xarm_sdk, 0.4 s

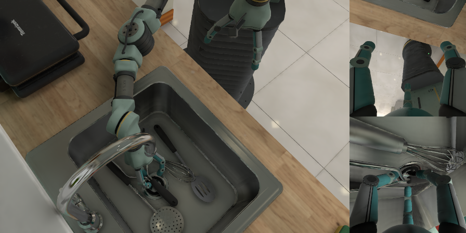R 745 -270 33, 38 35 -86, 46 74 50, 42, tips 0 -29 147, 26 15 146, -25 15 147. L 448 -64 371, 0 0 -100, 0 -100 0, 142, tips 0 82 147, 71 -41 147, -71 -41 147. Camera 979 -235 974, -44 3 -90, -8 99 7
right.set_servo_cartesian([745.1, -270.5, 32.8, 149.9, 6.8, 144.3])
right.set_gripper_position(254)
right.move_thumb(0.0, -29.3, 146.8)
right.move_index(25.6, 14.9, 146.5)
right.move_middle(-24.7, 14.6, 146.8)
left.set_servo_cartesian([448.4, -64.1, 371.4, -179.9, 0.1, 0.0])
left.set_gripper_position(850)
left.move_thumb(0.0, 82.0, 146.6)
left.move_index(71.1, -41.0, 146.5)
left.move_middle(-71.1, -41.0, 146.5)

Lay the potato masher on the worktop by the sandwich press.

right.set_servo_cartesian([756.6, -257.4, 34.3, 149.9, 6.9, 144.2])
right.set_gripper_position(256)
right.move_thumb(0.0, -28.5, 146.7)
right.move_index(25.5, 14.8, 146.5)
right.move_middle(-24.9, 14.5, 146.8)
left.set_servo_cartesian([448.6, -63.9, 371.5, -179.9, 0.0, 0.0])
